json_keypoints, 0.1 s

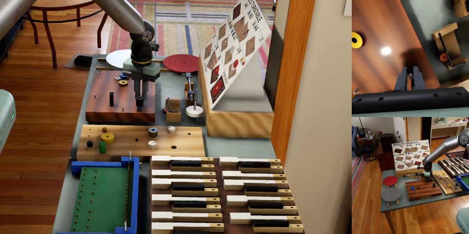R 522 272 825, 0 0 -100, 92 -39 0, 13. Base. Camera 544 -1274 1673, 5 86 -51, 100 -3 5
{"arm": {"points": [522.5, 271.7, 945.4, 507.3, 277.9, 825.4, 537.5, 265.2, 825.4]}, "base": [0.0, 0.0, 0.000]}

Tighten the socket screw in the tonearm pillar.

{"arm": {"points": [519.2, 271.2, 945.3, 503.1, 269.4, 825.3, 535.2, 272.5, 825.3]}}
